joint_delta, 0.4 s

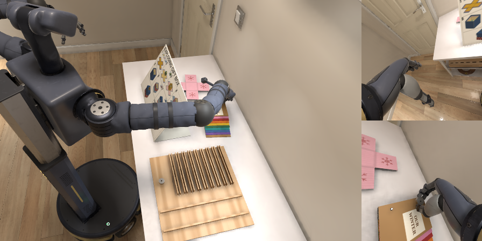R joints 93 46 -118 69 85 -32 27, 692 -341 58, 0 0 -100, 100 9 0, 17, tips 15 30 124, 24 62 125, 6 64 124, -10 43 56, -22 42 51. L joints 61 124 -42 142 100 -58 30, 317 374 282, 0 0 -100, -100 0 0, 96, tips 15 12 123, 21 -106 124, 4 -106 125, -13 -107 122, -28 -104 102. Torso joints 665. Base. Camera -168 -729 1002, 50 38 -78, 66 -75 6

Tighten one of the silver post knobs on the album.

R512490477507462492582485t502508498i499494498m500497499r500499500l501499501 L500500497501497503501500 T501 B500500500
